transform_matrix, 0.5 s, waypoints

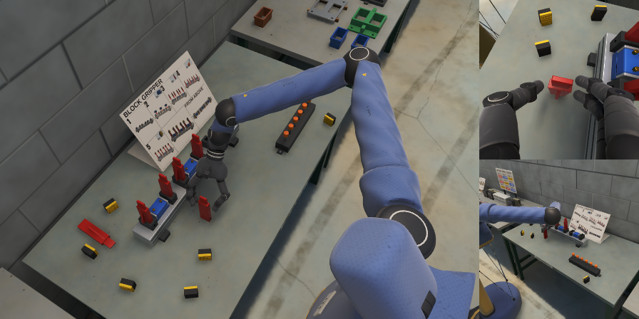R 647 -289 115, -8 58 -81, 98 17 2, 57, tips 0 -40 177, 15 39 178, -15 39 178. Base. Camera 198 259 1379, 28 -50 -82, -87 -49 0
matrix: -0.156 0.984 -0.082 0.647 0.799 0.175 0.575 -0.289 0.580 0.025 -0.814 0.115; gripper: 0.057; thumb: 0.000 -0.040 0.177; index: 0.015 0.039 0.178; middle: -0.015 0.039 0.178
base: 0.000 0.000 0.000

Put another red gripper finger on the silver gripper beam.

matrix: -0.598 0.800 -0.051 0.647 0.794 0.599 0.103 -0.285 0.113 0.022 -0.993 0.121; middle: -0.015 0.038 0.178
